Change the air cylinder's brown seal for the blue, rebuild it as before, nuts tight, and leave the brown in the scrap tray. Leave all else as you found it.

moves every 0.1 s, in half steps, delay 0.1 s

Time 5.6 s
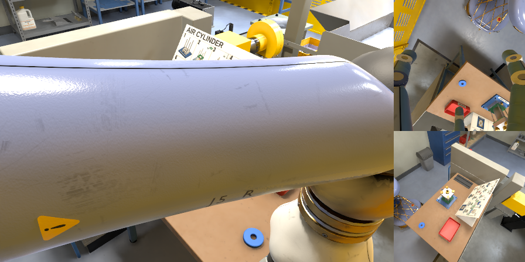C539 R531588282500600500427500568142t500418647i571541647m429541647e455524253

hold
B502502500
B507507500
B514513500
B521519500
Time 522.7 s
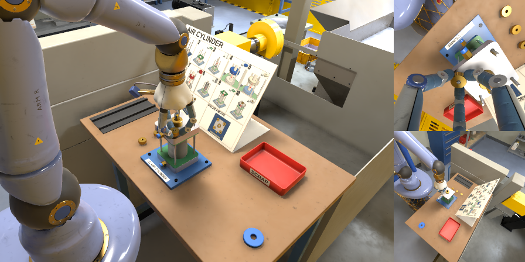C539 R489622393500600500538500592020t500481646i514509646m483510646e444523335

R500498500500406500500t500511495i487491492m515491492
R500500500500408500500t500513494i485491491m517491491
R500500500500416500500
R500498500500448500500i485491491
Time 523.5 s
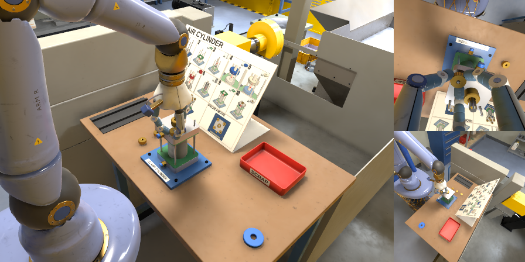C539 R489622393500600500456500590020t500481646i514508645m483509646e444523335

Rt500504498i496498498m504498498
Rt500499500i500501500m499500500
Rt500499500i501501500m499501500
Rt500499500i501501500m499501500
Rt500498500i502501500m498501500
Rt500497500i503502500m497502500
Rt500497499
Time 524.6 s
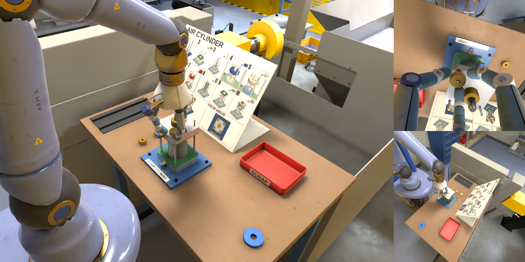C539 R489622393500600500458500591033t500475646i521512646m479512646e444523335

R500498500500574500500
R500500500500590500500t500499500m499501500
R502500500500594500500i501500500
R502498500500592500500
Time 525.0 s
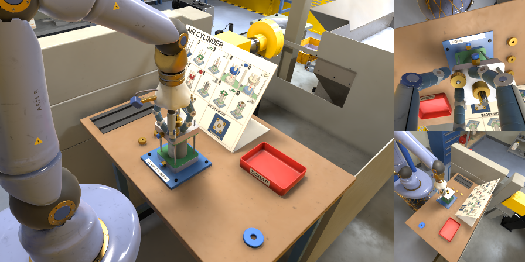C539 R489622393500600500520500598035t500474646i522513647m478513646e444523335

R500498502500582500500
R500500502500550500500
R500500500500518500500
hold
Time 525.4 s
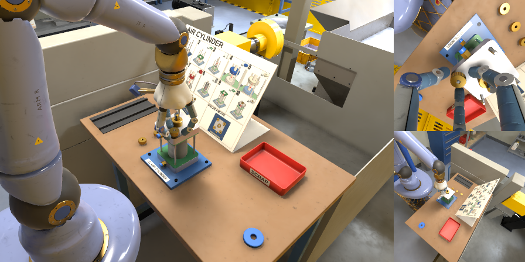C539 R489621393500600500556500583036t500474646i522513647m478513646e444523336

hold
Rt500502501i497499500m502499501
Rt500504501i495497500m504498501
Rt500505500m504498500
Ri498499499
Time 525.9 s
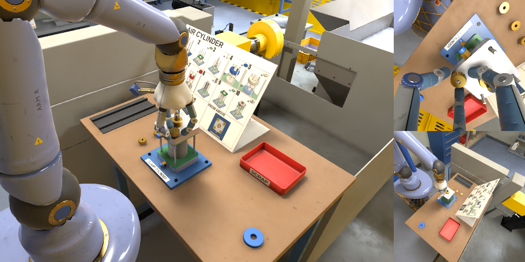C539 R489621393500600500556500583030t500476647i519511647m480512647e444523335

Rt500510496i488493494m513492494
Rt500502500i498499500m502498500
Rt500507497i493496497m509495496
Rt500515493i483491491m518489489
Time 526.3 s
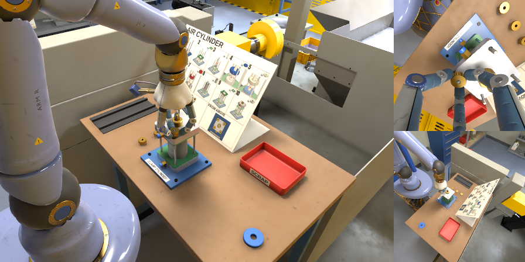C539 R489621393500600500556500583023t500480646i515509646m483510647e444523335

R500500500500494500500t500520489i477487485m525485483
R500500500500462500500t500518491i480488487m522487486
R500498500500426500500t500517492i482489488m521487487
R500498500500410500500t500514493i485491491m518488489
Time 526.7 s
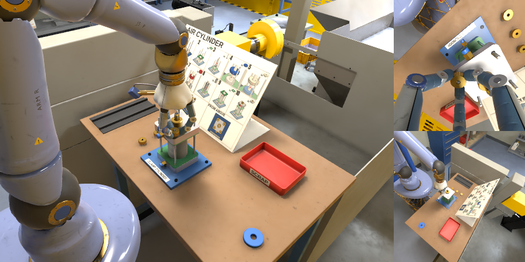C539 R489621393500600500530500595020t500481646i514508645m484510646e444523335

R500498500500406500500t500516492i482490489m520487487
R500498500500408500500t500518491i480489487m522486486
R502498500500416500500
R502498502500448500500
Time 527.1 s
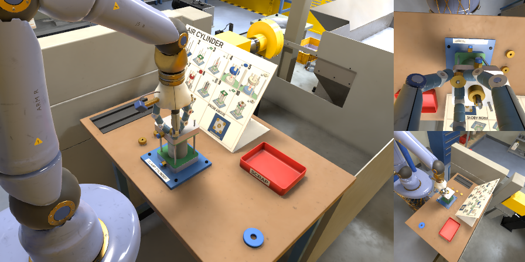C539 R489621393500600500463500593020t500481646i514508645m484510646e444523335

hold
R502498502500498500500
hold
R500500500500500500500i481490488m520486487
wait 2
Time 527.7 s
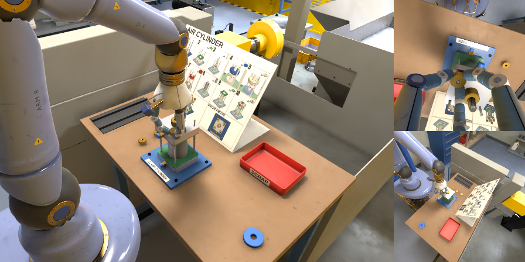C539 R489621393500600500456500590020t500481646i514507645m484510646e444523335

hold
Rt500515493i483491490m517487489
Rt500506497i493496496m508494496
Rt500499500i501500500m500501500
Rt500499500i501501500m499501500
Rt500499500i501501500m499501500
Rt500498500i501501500m498501500
Rt500497500i502502500m497501500
hold
Ri504502500m498501500
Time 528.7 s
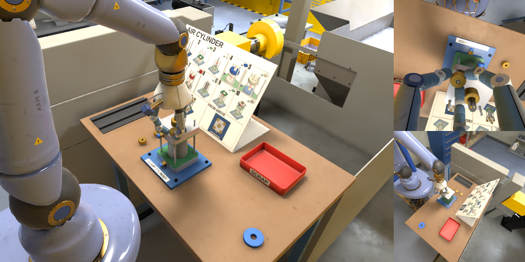C539 R489621393500600500456500590028t500476646i517509645m481512646e444523335

Rt500499500i504502501m498501500
R500500500500502500500i503502501
R502498500500532500500t500499500i502502501
R502498500500568500500
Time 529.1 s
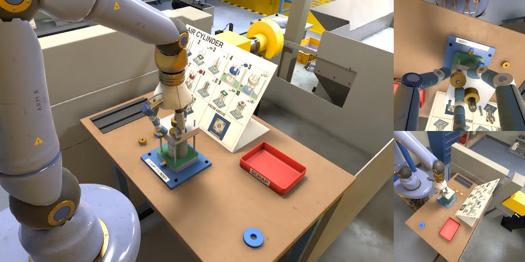C539 R489622393500600500459500591033t500475646i521512646m479513646e444523335

R502498500500588500500m499500500
R500498500500596500500i501501500
R500500500500594500500
R500500500500588500500
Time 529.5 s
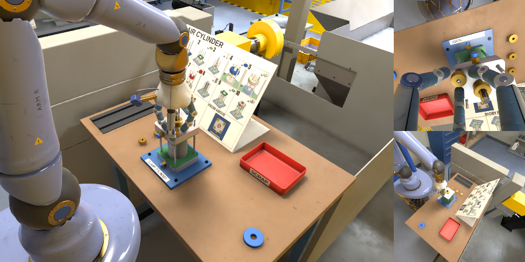C539 R489621393500600500525500597035t500474646i522513646m478513646e444523336

R500500500500558500500
hold
hold
Rt500501500i499499500
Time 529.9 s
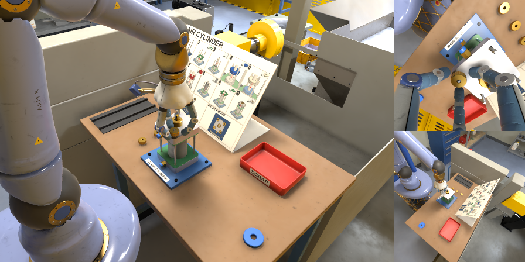C539 R489621393500600500556500583035t500474646i522513646m478513646e445523336

Rt500504500i496498500m503498500
hold
Rt500504500i496498500m503498500
Rt500503500i497498500m504498500
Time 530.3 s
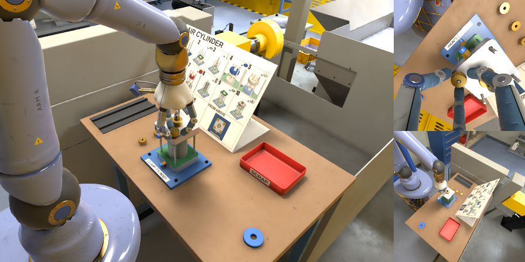C539 R489621393500600500556500583028t500478646i519511646m480511646e444523336

Ri497498499m503499499
Rt500512494i484491491m516491492
Rt500521489i474485483m526485484
R500500502500498500500t500519490i478487485m523487485
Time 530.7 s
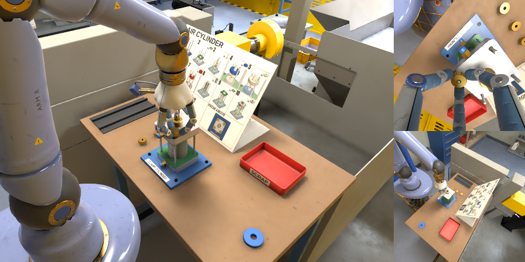C539 R489621393500600500556500583021t500481645i515509645m484509645e445523336

R500498500500470500500t500517491i479487486m521488486
R498498500500434500500t500518490m522488486
R498498500500412500500t500519490i478485485m523488485
R500498500500406500500t500522488i475484482m527486482
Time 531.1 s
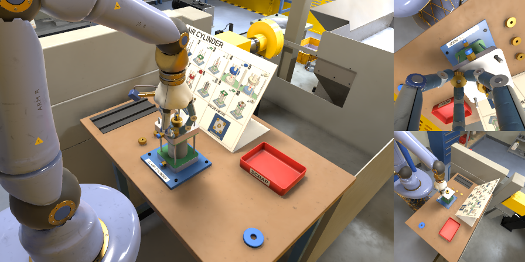C539 R489621393500600500517500599020t500481645i514509645m484508645e444523336

R500498500500406500500t500525485i472482478m530484478
R500498502500412500500
R500498502500442500500t500524486i473482479m529485479
R500498502500478500500m528485479
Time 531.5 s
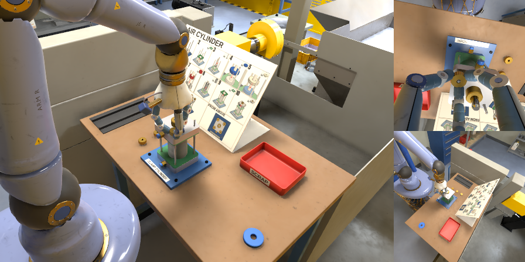C539 R489621393500600500458500591019t500481645i514509645m485508645e445523336

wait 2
Rt500515492i483488489m518490489
Rt500503499i497498499m503498499
Rt500499500i500501500m499500500
R500498500t500499500i501501500m499501500
Rt500499499i501501499m499501499
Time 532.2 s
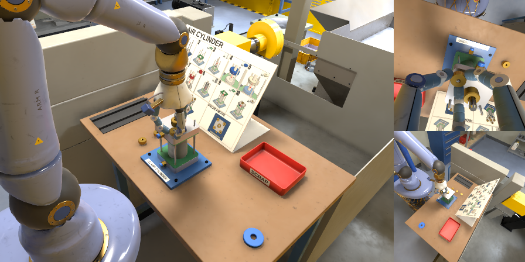C539 R489621393500600500456500590025t500478646i517510645m482509645e444523336

Rt500499499i502501499m499501499
Rt500499500i502501500m498501500
Rt500499500
R500500500500514500500
R500500500500550500500i502501501m498502501
R500500500500580500500t500498501i503502501m498502501
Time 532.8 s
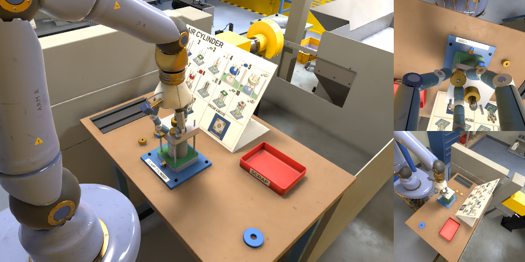C539 R489621393500600500465500594028t500477645i518511645m481510645e444523336

R500500500500592500500m498502501
R500500500502594500500t500498501i502501501m498502501
R500500500502592500500i502501501
R500500500500574500500
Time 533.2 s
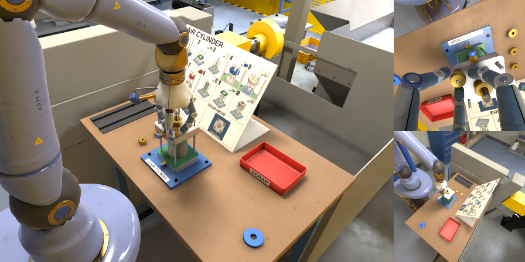C539 R489621393500600500533500594034t500475646i521513646m479512646e444523335

R500500500500538500500i501500500
R500500500500510500500
hold
R500500500500500500500
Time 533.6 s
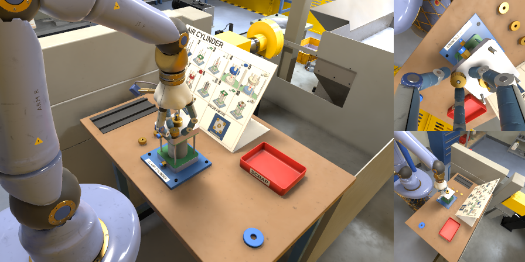C539 R489621393500600500556500583035t500475647i522513647m478513646e444523335

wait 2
Rt500504500i496498500m503498500
Rt500505500m504498500
Rt500505500i496498500m504497500
Rt500502499i497498499m503498499
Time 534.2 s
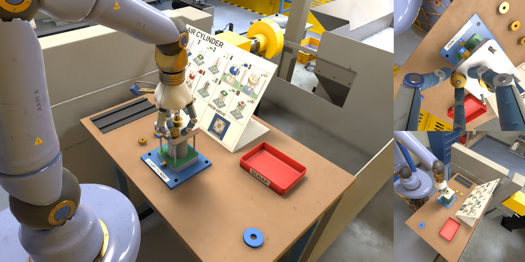C539 R489621393500600500556500583028t500479647i519511647m481511647e444523335

Rt500512495i484491492m515491492
Rt500517492i479488488m521488488
R500498500500486500500t500513494i486492492m516490491
R500498500500450500500t500515493i484491491m518488489
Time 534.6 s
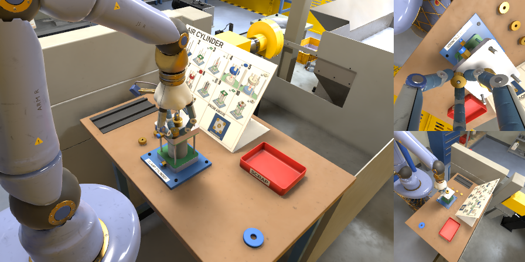C539 R489622393500600500555500584020t500481646i514508645m484510646e444523335

R500498500500420500500t500516492i483490489m520487488
R500496500500408500500t500518491i481488488m522487486
R500496500500406500500t500519490i480487487m524486485
R500498500500408500500t500521489i479486485m526485483
